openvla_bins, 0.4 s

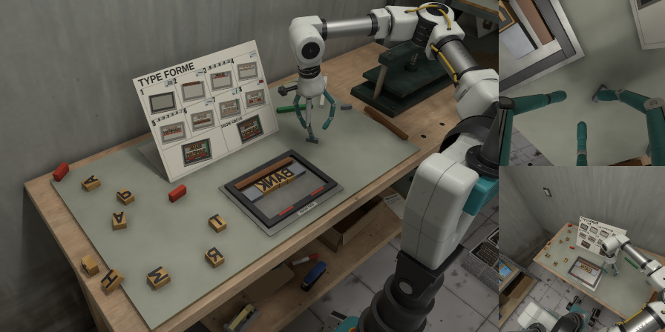R 198 -112 1277, 17 70 70, 27 -71 64, 53, tips 0 -33 199, 29 16 200, -28 16 199. Base. Camera 854, 5 -74 -67

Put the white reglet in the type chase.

148 94 162 125 159 171 73 128 129 128 127 128 128 129 128 128 128 128 128
